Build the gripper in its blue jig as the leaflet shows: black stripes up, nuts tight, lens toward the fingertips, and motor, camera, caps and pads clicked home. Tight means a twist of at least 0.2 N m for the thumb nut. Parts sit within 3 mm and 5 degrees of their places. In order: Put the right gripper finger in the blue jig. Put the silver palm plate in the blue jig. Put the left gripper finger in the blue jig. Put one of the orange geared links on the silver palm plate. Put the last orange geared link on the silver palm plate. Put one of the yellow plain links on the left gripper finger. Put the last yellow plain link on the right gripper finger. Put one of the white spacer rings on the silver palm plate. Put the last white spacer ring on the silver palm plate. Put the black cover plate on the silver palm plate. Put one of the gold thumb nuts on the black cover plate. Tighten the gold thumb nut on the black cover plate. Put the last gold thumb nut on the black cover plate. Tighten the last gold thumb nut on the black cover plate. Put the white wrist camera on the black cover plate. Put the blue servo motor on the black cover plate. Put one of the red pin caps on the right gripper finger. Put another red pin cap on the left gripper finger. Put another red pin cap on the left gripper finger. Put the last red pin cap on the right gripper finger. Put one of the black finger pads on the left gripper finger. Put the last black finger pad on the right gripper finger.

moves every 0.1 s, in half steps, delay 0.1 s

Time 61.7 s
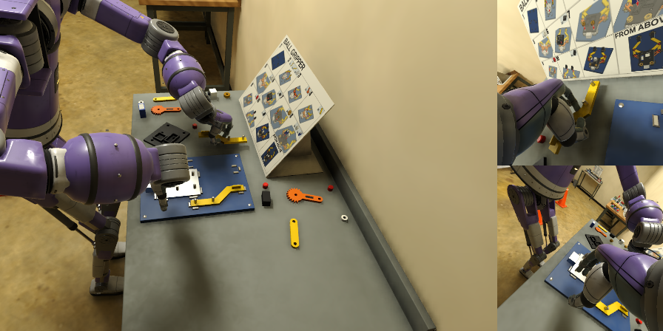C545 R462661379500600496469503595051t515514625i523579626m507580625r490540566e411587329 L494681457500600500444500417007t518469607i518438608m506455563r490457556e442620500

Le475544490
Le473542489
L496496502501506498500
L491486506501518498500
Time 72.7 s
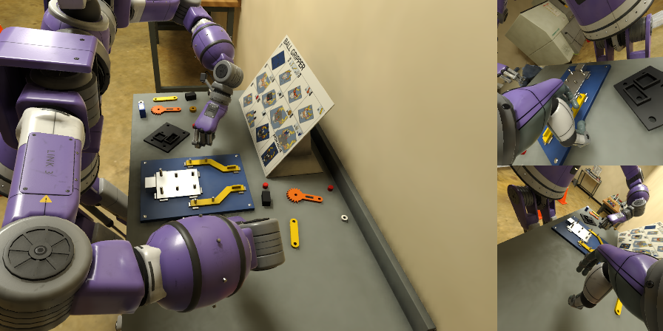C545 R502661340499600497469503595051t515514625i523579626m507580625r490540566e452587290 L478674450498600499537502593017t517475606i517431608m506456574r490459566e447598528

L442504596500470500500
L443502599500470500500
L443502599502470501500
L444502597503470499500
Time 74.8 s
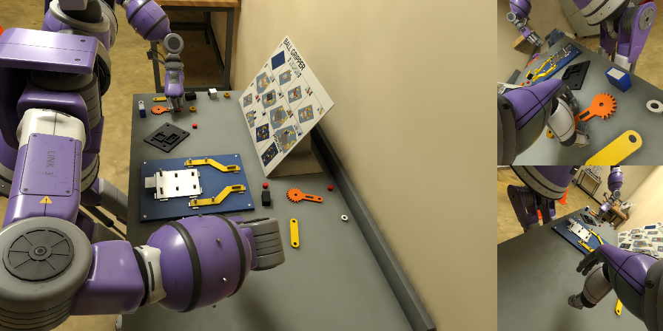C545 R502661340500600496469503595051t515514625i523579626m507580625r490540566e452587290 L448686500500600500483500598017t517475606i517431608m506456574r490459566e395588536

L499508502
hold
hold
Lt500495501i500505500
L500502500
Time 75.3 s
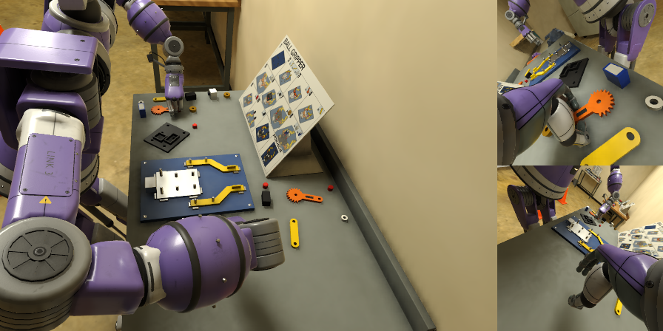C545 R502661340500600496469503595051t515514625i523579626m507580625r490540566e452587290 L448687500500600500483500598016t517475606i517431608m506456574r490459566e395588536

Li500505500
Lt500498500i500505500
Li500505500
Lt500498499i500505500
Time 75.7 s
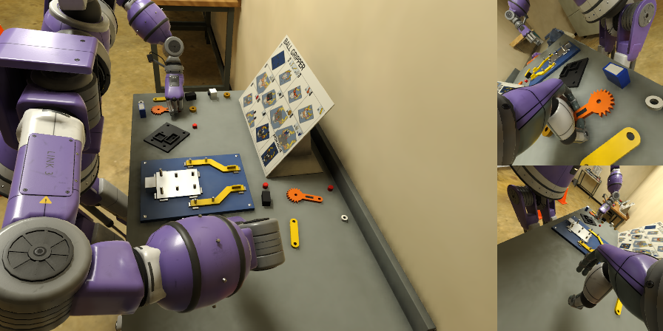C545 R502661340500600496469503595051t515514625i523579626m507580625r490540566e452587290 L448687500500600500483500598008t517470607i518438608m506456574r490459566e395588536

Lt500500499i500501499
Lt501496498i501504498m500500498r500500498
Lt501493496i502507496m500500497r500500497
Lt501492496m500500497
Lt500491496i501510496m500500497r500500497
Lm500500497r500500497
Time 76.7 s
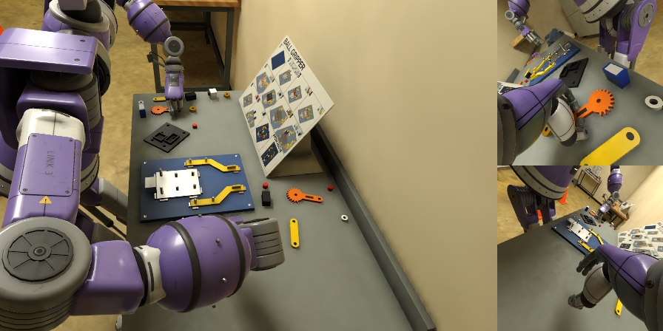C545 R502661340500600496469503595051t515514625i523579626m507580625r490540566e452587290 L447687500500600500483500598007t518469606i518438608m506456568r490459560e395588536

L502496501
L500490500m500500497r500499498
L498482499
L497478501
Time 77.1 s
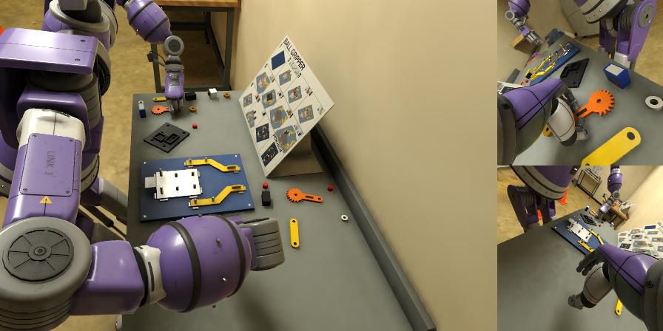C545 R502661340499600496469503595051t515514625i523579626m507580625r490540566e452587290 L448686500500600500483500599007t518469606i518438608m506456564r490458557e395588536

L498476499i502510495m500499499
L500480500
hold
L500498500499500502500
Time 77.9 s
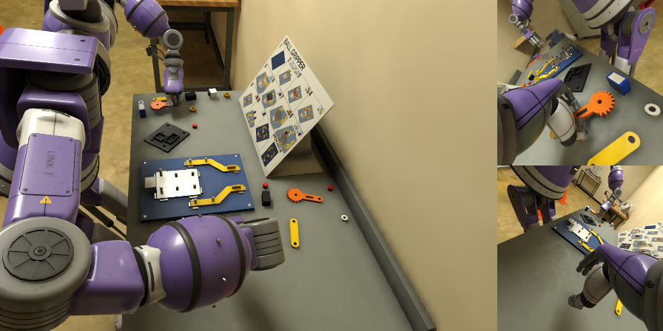C545 R502661340500600496469503595051t515514625i523579626m507580625r490540566e452587290 L447681500500600500483500598007t518469606i518438608m506455563r490457556e391586535

L533474455500512500500
L546482435499516502500
L556492420499520502500
L562496412499524502500e612528506
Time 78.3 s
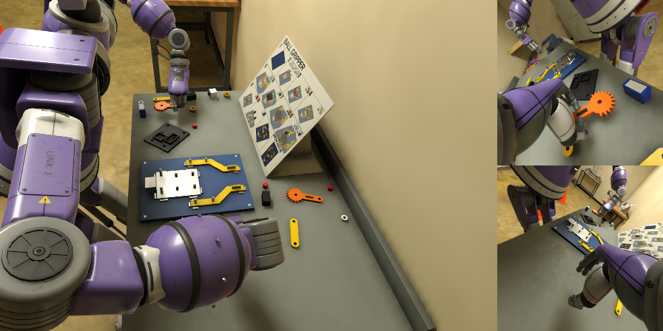C545 R502661340500600496469503595051t515514625i523579626m507580625r490540566e452587290 L454676490499600500491500600007t518469606i518438608m506455563r490457556e399589537

L559496402499524502500e626524496
L553496396499524502500e628520485
L544498392499526502500e627522472
L541498390499526502500e627524458
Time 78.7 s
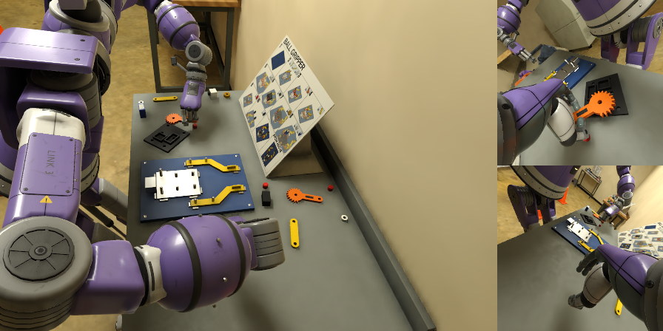C545 R502661340500600496469503595051t515514625i523579626m507580625r490540566e452587290 L468676466497600499512501599007t518469606i518438608m506455563r490457556e432595534

L536496389499524502500e622518447
L530492388499524502500
L526494387499526502500
L521498386499526502500
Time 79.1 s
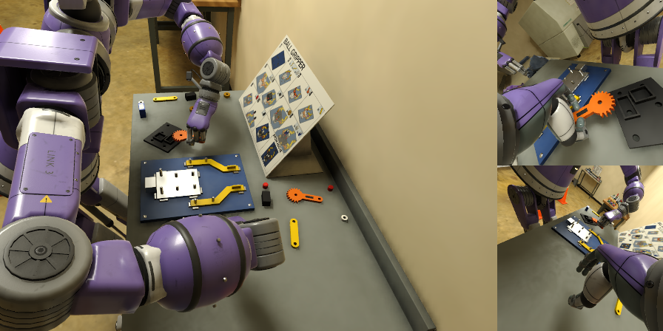C545 R502661340499600496469503595051t515514625i523579626m507580625r490540566e452587290 L475675444496600500529501596007t518469606i518438608m506455563r490457556e453599525

L514500386499524502500e590518406
L504500390500524500500t500492497i502511494e578514403
L500498386498524499500e568514396
L493498389499522502500e556516395
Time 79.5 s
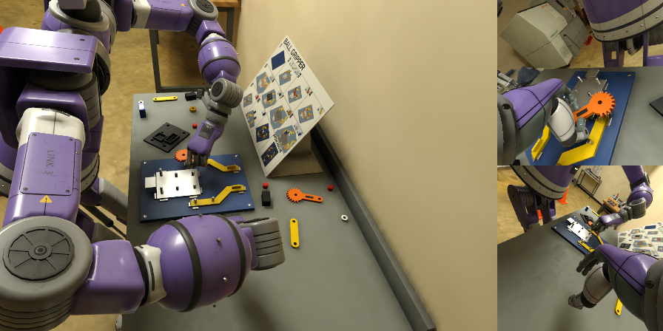C545 R502661340499600496469503595051t515514625i523579626m507580625r490540566e452587290 L479675416494600501549502587007t518469607i518438608m506455563r490457556e477604498

L489500401499520502500e542516403
L490506418500516500500e527516417
L494512445498512499500e513514441
L496516471
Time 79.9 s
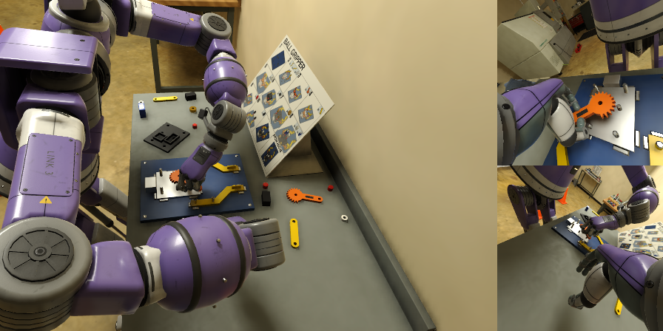C545 R502661340500600496469503595051t515514625i523579626m507580625r490540566e452587290 L477675398493600502560502580007t518469607i518439608m506455563r490457556e483606483

L498512489
L500504500500500500500
hold
hold
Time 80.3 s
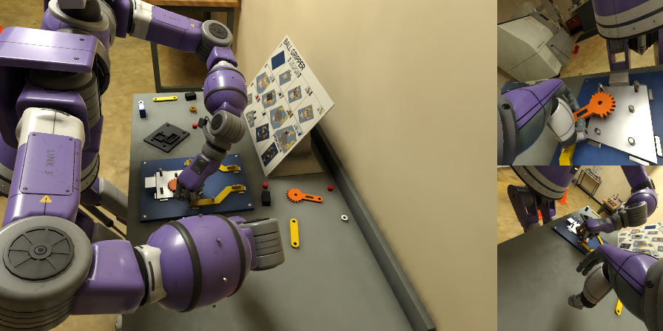C545 R502661340499600496469503595051t515514625i523579626m507580625r490540566e452587290 L477678394493600502562503579007t518469607i518439608m506455563r490457556e484608478

L500500500
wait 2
L498500499505500503500
L497500498511500505500
L498502499
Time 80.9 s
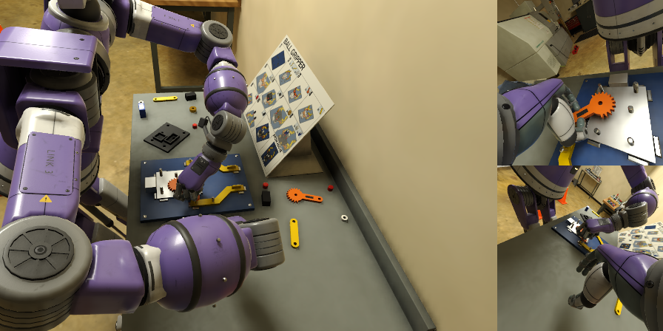C545 R502661340500600496469503595051t515514625i523579626m507580625r490540566e452587290 L476678394492600504562502579007t518469607i518439608m506455563r490457556e484608478

L500502500503500502500
L500502500
L501502498
L500504500
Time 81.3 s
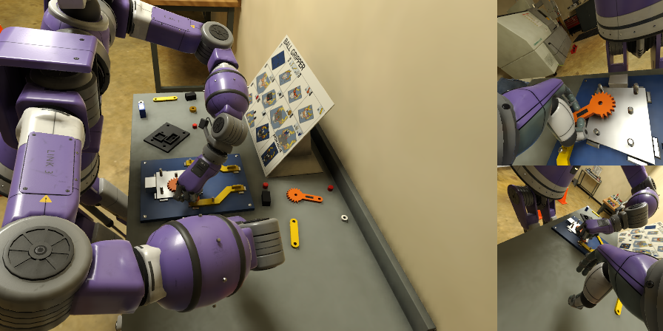C545 R502661340500600496469503595051t515514625i523579626m507580625r490540566e452587290 L476678394490599507562500579007t518469607i518439608m506455563r490457556e485608476

L499502502
L499502502
hold
L500502500
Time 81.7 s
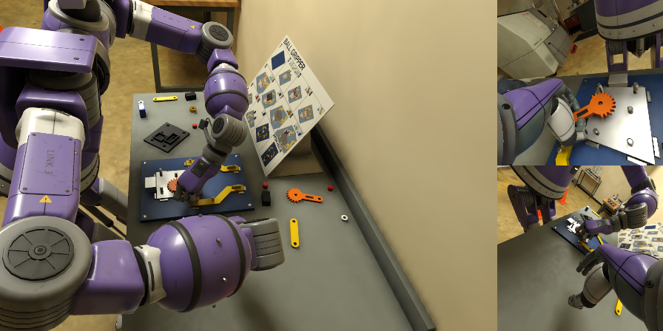C545 R502661340500600496469503595051t515514625i523579626m507580625r490540566e452587290 L476679394490599507562500579007t518469607i518439608m506455563r490457556e485608476

L501502498
L501502498
L500502500
hold
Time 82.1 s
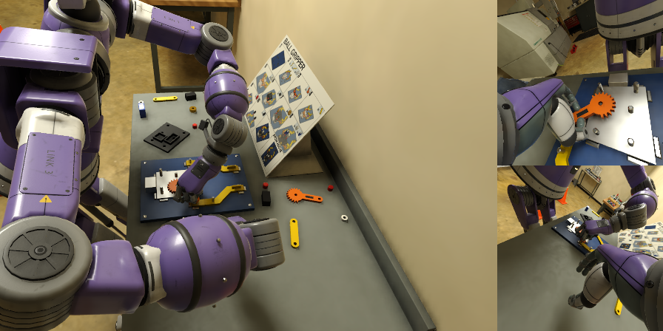C545 R502661340500600496469503595051t515514625i523579626m507580625r490540566e452587290 L476679394490599507562500579007t518469607i518439608m506455563r490457556e484609475

hold
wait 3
L500506500
L500512500
L500512500
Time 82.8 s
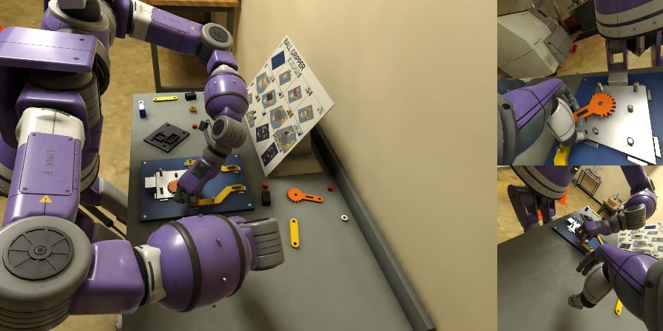C545 R502661340500600496469503595051t515514625i523579626m507580625r490540566e452587290 L476681394490599507562500579007t518469607i518439608m506455563r490457556e484610475

L500510500
hold
hold
hold
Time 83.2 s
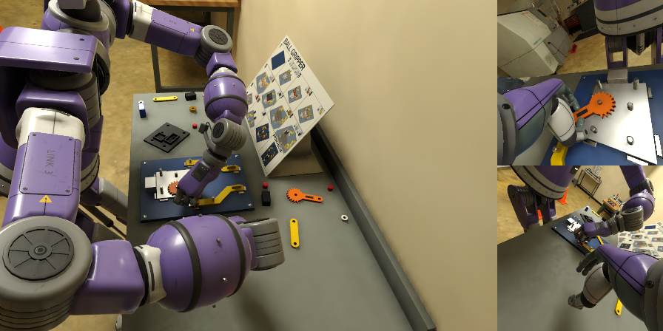C545 R502661340500600496469503595051t515514625i523579626m507580625r490540566e452587290 L476682394490599507562500579007t518469607i518439608m506455563r490457556e484611475

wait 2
Lt500496498i501505497
L500498500t501500500i500501500
L500496500t500501500i500499500
Lt500502500i500498500
L500498500t500503501i500498500
Lt500504501i500497500
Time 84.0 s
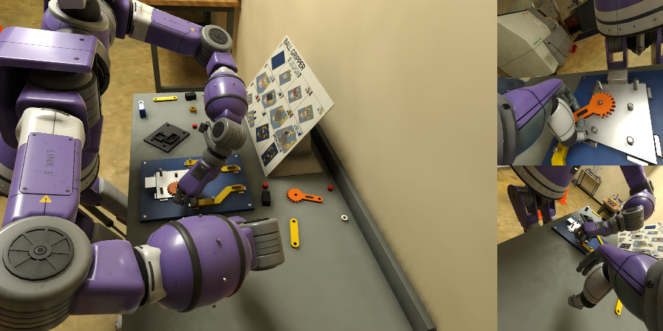C545 R502661340500600496469503595051t515514625i523579626m507580625r490540566e452587290 L476681394490599507562500579009t518470607i518437608m506455563r490457556e484610475

Lt499504499i499494499m500501504r500501504
Lt499503499m500501506r500501505
Lm500500506r500501505
Lm500500506r500501505
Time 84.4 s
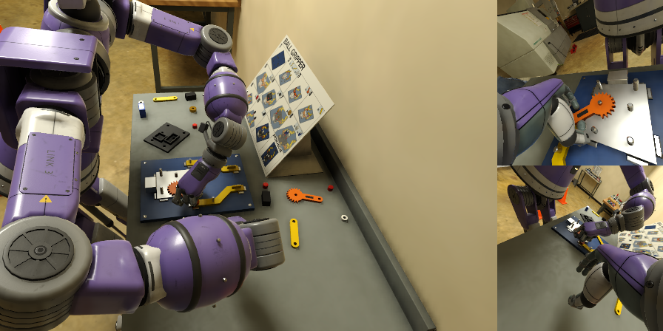C545 R502661340500600496469503595051t515514625i523579626m507580625r490540566e452587290 L476681394490599507562500579016t517475607i517431607m506456567r490458560e484610475

Rt500497500i500504500m499495498 Lm500500506r500501505
Rt500489501i498513501m498482489
Rt500480500i495519500m499469471
Rt500479499i493518499m500470458
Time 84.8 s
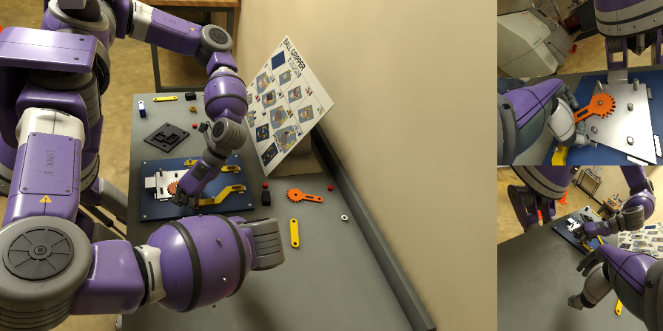C545 R502661340500600496469503595055t515507625i522588627m505567618r490540566e452587290 L476681394490599507562500579017t517476607i517431607m506456574r490459566e484610475

Rt500484498i494513497m502485465
Rm501495479
Rm500499492
Rm500499496
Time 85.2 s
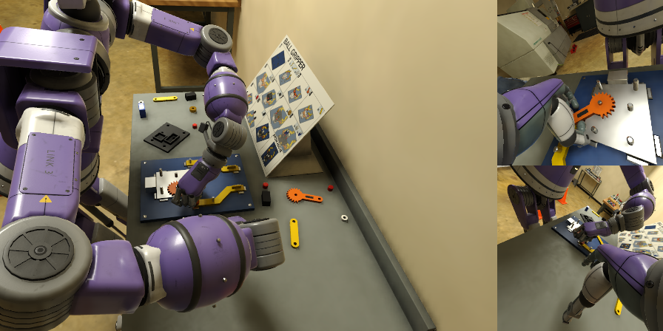C545 R502661340500600496469503595070t515489623i516604624m506545578r490540566e452587290 L476681394490599507562500579017t517476607i517431607m506456574r490459566e484610475

Ri500501500
hold
hold
R509492511500502500500t500508502i500497501 L499484509500498500500
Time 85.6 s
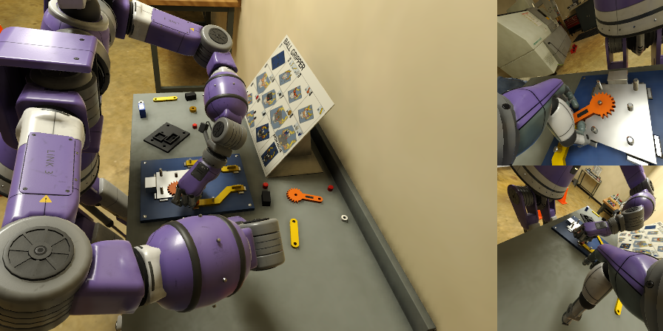C545 R502661340500600496469503595072t515488623i515605624m506544574r490540566e452587290 L476681394490599507562500579017t517476607i517431607m506456574r490459566e484610475

R525486524500506500500t500514502i500493502 L494468523498494499500
R543496543500510500500t500515500i500488501 L487470552498488499500e492470565
R560510562500512500500t500512495i500489500 L478480579498482499500e479470592
R576518578503514499500t500509490 L473488600498478499500e460472613
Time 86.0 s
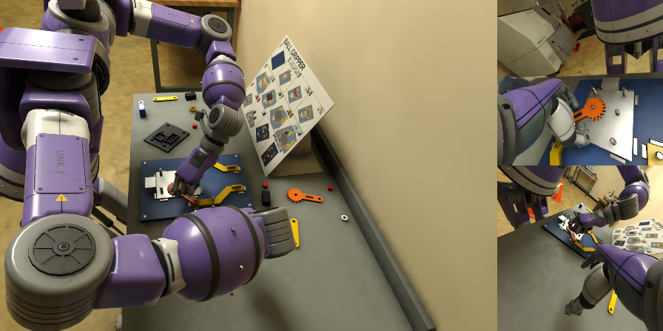C545 R511661349499600496475503597049t515504623i515592626m506544574r490540566e462588293 L473675404491599505555501584017t517476607i517430607m506456574r490459566e482605489

R584520583503518499500t501511484i500492490 L473494612499476497500
R581522581501518498500t501510487i501488483 L474498613499476497500
R577520579501518498500t501512492i501489484 L474500613500476500500
R579520580501518498500t501510497i501491491e573514559 L472500614500476500500e399478603
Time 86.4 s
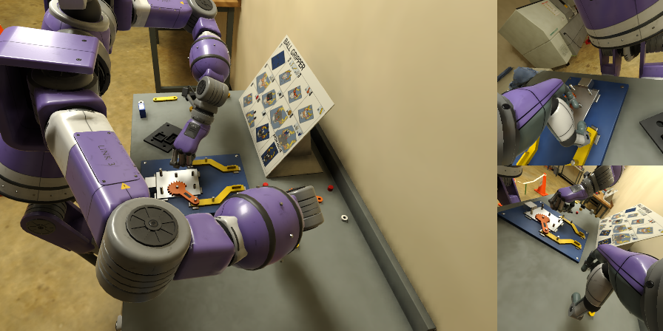C545 R526665365498600498486502599031t516516608i516579613m506544574r490540566e476591301 L468675426493600503540500591017t517476607i517430607m506456574r490459566e470601509

R584522583502518497500t500506499i500491498e572514568 L467500617499476497500e381474598
R581518581501518496500i500494499e564514570 L469500614499476497500e370476581
R581516581501518496500i501496500e561516577 L469502614501476498500e360476567
R583516585501518498500e558520585 L471502615501476498500e357476551
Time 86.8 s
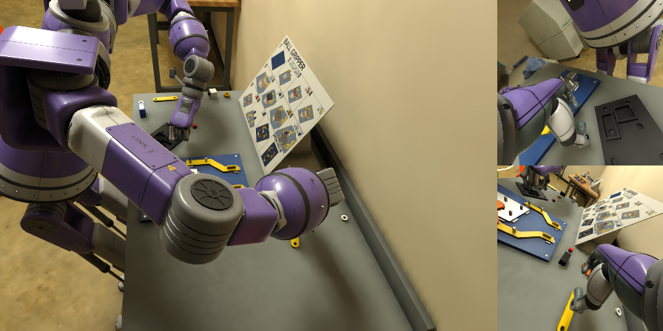C545 R544669383499600499500501600019t517524607i517570608m506544574r490540566e492594316 L461674451495600501522501597017t517476607i517430607m506456574r490459566e444596530

R578518584501516498500t500501500i500499500e552522591 L473500615501476498500e359478533
R570522571501514496500t500500499i500497499e540524587 L474500613501474498500e363478516
R560522555501514496500i499500500e528522577 L473498612501474498500
R541528532t501500500 L472500614501476498500
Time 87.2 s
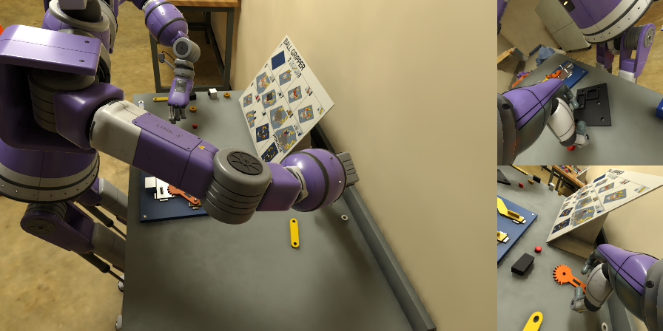C545 R560673400499600500512500599017t517524606i517568607m506544574r490540566e503599336 L455674476497600500503501600017t517476607i517430607m506456574r490459566e413591538

R522526515501504498500i500501500 L473500615501476498500
R509516504t500501500 L473502615501476498500
L476504607501476498500e434494484
L477508595501478498500
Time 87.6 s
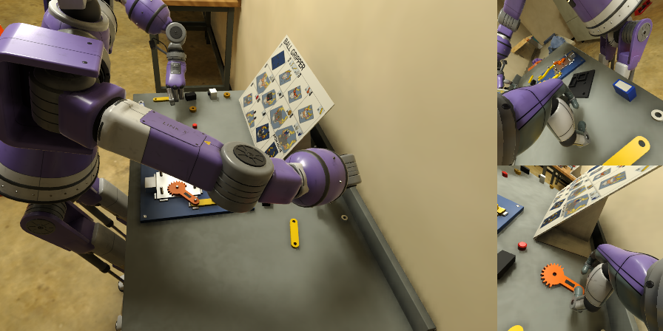C545 R564677404500600500515500599017t517525606i517569608m506544574r490540566e505603345 L448674501499600499485501599017t517476607i517430607m506456574r490459566e390587535

L482510580501482498500
L489516553503488499500
L492518533
L495512514502498501500
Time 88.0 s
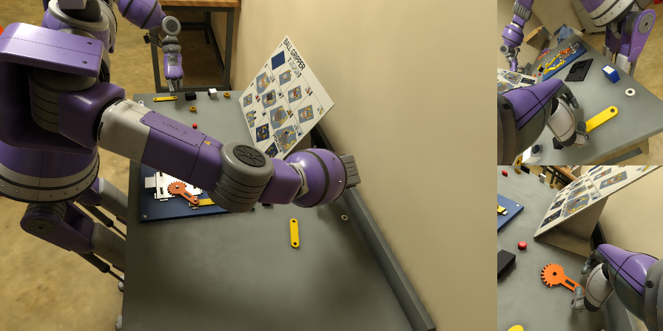C545 R564677404500600500515500599016t517525606i517569607m506544574r490540566e505604344 L445677517500600499473501596017t517476607i517430607m506456574r490459566e383587532

hold
hold
hold
R498518503
R497536505498500499500
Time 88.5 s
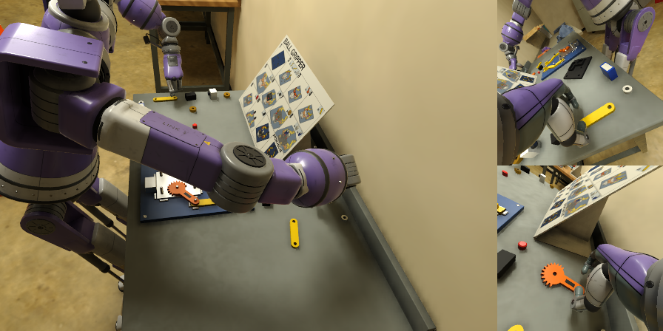C545 R564677404500600500515500599016t517525606i517569607m506544574r490540566e505604344 L444678517500600500472500596017t517476607i517430607m506456574r490459566e383587532

R499538502
R501532498
R500522500
R499516502
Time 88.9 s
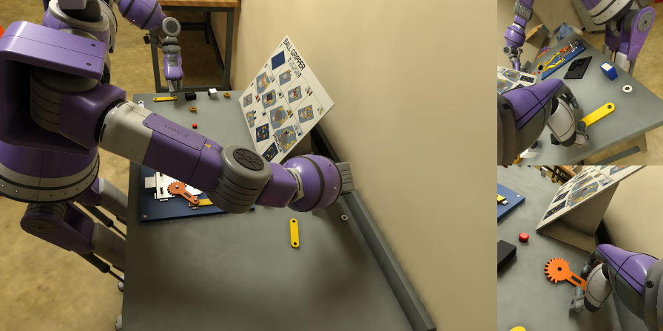C545 R564685404500600500515500599016t517525606i517569607m506544574r490540566e504608348 L444678517500600500472500596017t517476607i517430607m506456574r490459566e383587532

R502508501
R502504501
hold
hold
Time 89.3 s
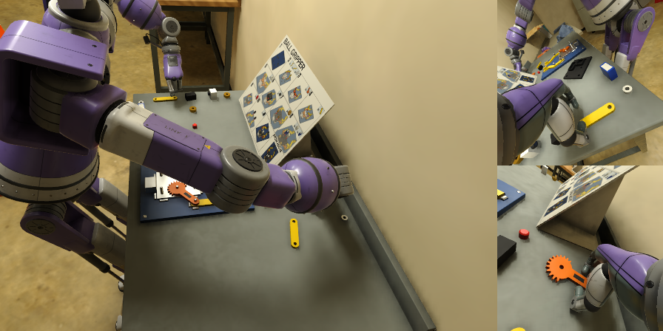C545 R564687404500600500515500599016t517525606i517568607m506544574r490540566e504610349 L444678517500600500472500596017t517476607i517430607m506456574r490459566e383587532

Rt501505500i500496501
hold
Ri500496501
Rt500502500i500496500
R498504499i501496500
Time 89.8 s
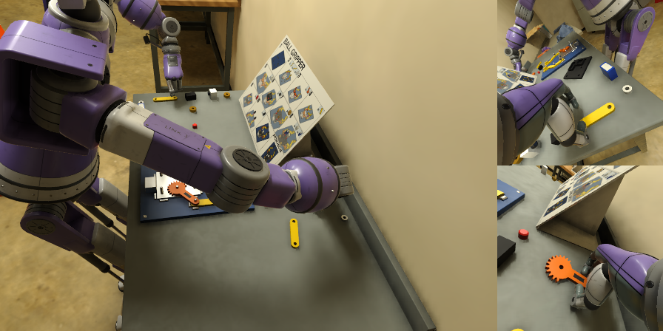C545 R564687404501600500515500599010t518529606i518565607m506543574r490540566e504610349 L444678517500600500472500596017t517476607i517430607m506456574r490459566e383587532

Rt500502500i501496500
Rt500499500i500499500
Rt500503499i500497499m500500498r500500498
Rt501506497i501494497m500500497r500500497
Rt501508497i501493497m500500497
Rt501509497i502491497m500500497r500500497
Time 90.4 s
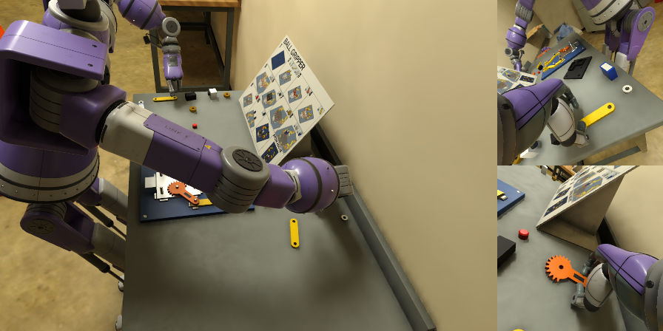C545 R564687404501600500515500599007t518531606i518562607m506544572r490540564e504610349 L444678517500600500472500596017t517476607i517430607m506456574r490459566e383587532

Rm500500497r500500497
Rm500500497
Rt500509496i501491496m500500497r500500497
Rm500500497
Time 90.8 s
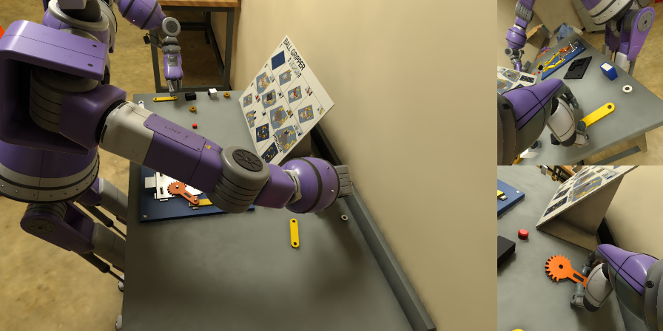C545 R564687404501600500515500599007t518531606i519562607m506544568r490540560e504610349 L444678517500600500472500596017t517476607i517430607m506456574r490459566e383587532

hold
Rm500500497r500501498
hold
R501502498
R501500498m500501499r500501499
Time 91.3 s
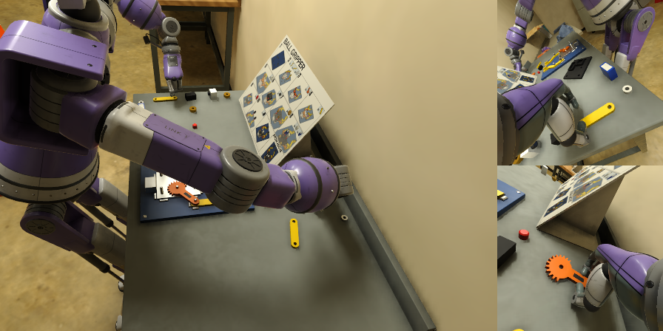C545 R564687404501600500515500599007t518531606i518562607m506544564r490541557e504610349 L444678517500600500472500596017t517476607i517430607m506456574r490459566e383587532

R501494498
R501486498
R500478500m500501499r500501499
R499474502
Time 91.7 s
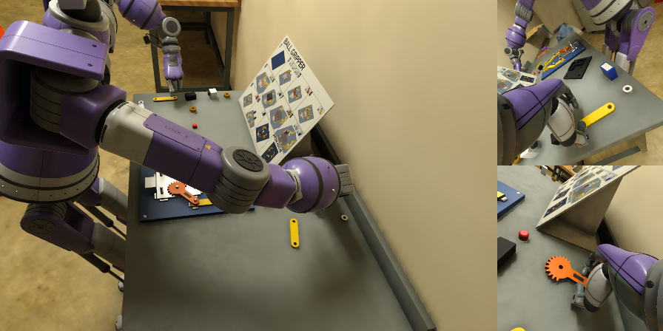C545 R564685404500600500515500599007t518531606i518562608m506545563r490542557e504609348 L444678517500600500472500596017t517476607i517430607m506456574r490459566e383587532

R500480500
R500490500
hold
hold
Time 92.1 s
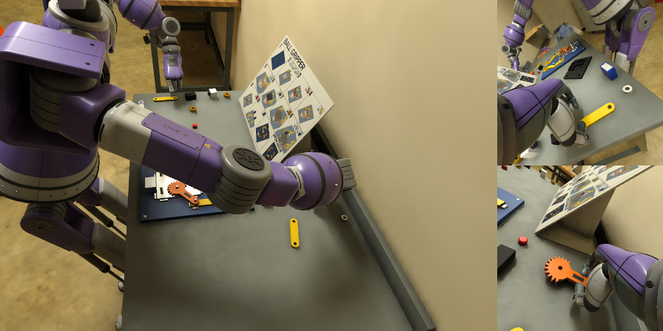C545 R564682404501600500515500599008t518531606i518562608m506545562r490543556e505606346 L444678517500600500472500596017t517476607i517430607m506456574r490459566e383587532

hold
R492484502502498501500e504484491
R481468504501492503500
R452462506499482502500 L500500500
R421466510501474503500
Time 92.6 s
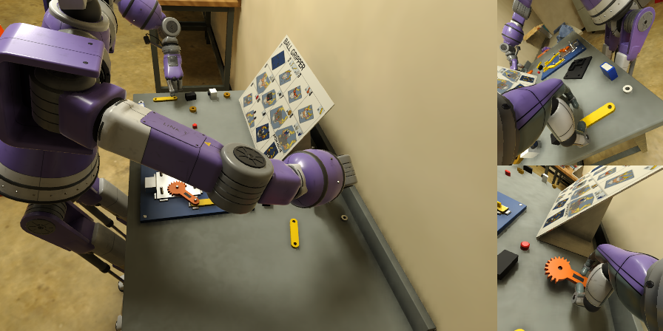C545 R562678405500600500512500599008t518531606i518562608m506545562r490543556e505603344 L444678517500600500472500596017t517476607i517430607m506456574r490459566e383587532

R402476513501466503500
R391490518501460503500e489486466
R388498523501458506500e493490478
R389500524501460506500e496496488
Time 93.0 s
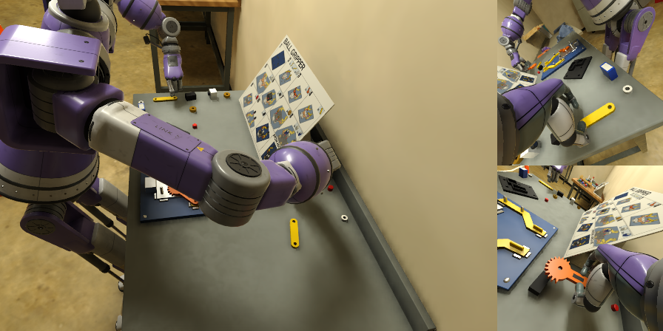C545 R539673408499600500484500599008t518531606i518562608m506545562r490543556e502598333 L444678517500600500472500596017t517476607i517430607m506456574r490459566e383587532

R388500526499458504500e498498496
R394496528499458504500e501500506
R396500529498458506500e507502514
R393504529498458506500e510504521
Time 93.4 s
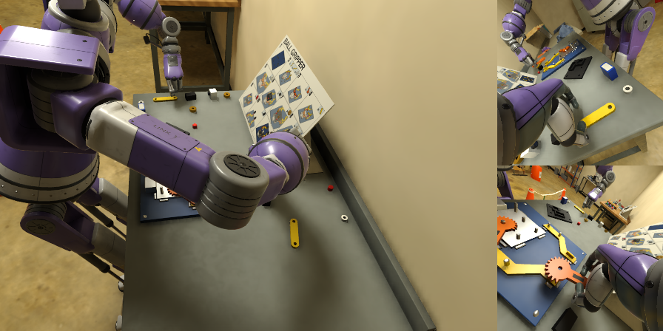C545 R518672413497600499458500591008t518531606i518562608m506545562r490543556e502598332 L444678517500600500472500596017t517476607i517430607m506456574r490459566e383587533

R386502529499460504500e511504527
R384500528499460504500e512504532
R383504530499460504500e516508544
R392504528498460503500e516510554
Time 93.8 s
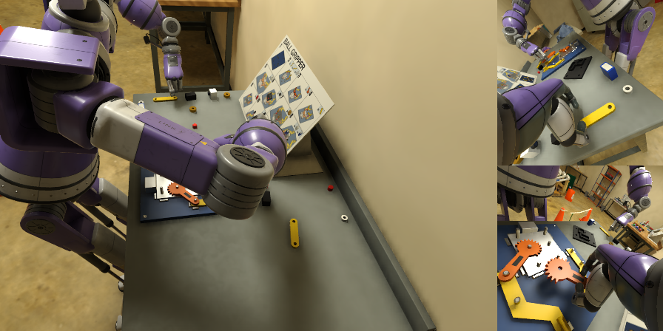C545 R490673420494600496429499570008t518531606i518562608m506545562r490543556e505599341 L444678517500600500472500596017t517476607i517430607m506456574r490459566e383587532

R408506525498464503500e514512555
R432510519498472503500e508514549
R455516513499482502500e504516537
R477520506501492503500e501514520
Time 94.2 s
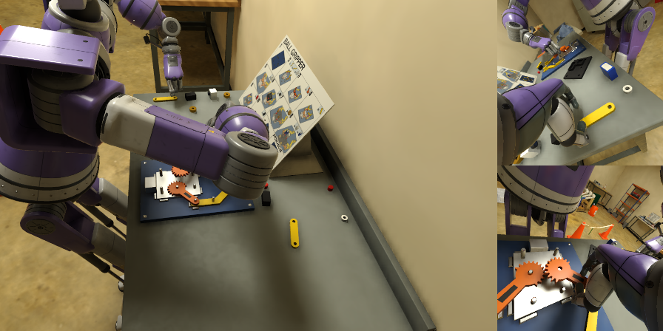C545 R473675424494600493415499552008t518531606i518562608m506545562r490543556e507601350 L444678517500600500472500596017t517476607i517430607m506456574r490459566e383587533

R489514502e500510507
hold
R500500500500500500500
hold
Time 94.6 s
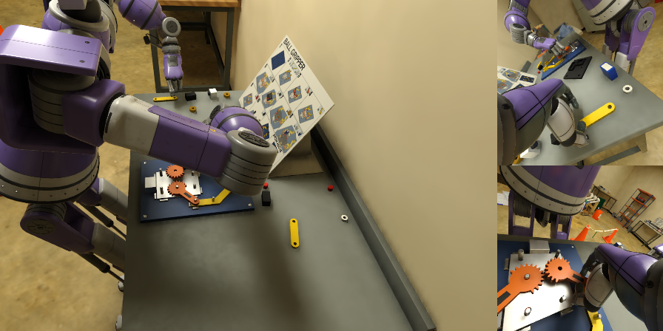C545 R469678425493600493413498549008t518531606i518562608m506545562r490543556e507603353 L444678517500600500472500596017t517476607i517430607m506456574r490459566e383587532

hold
R502500497497500501500
R503498495494502501500
hold
R502502501
hold
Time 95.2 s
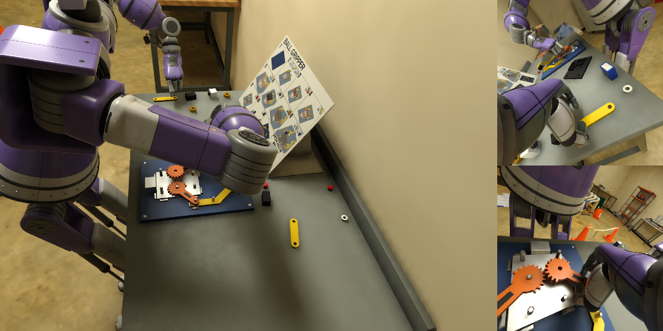C545 R470677424493599491413498550008t518531606i518562608m506545562r490543556e507602353 L444678517500600500472500596017t517476607i517430607m506456574r490459566e383587532

R499504502
hold
R498502499
R501502498
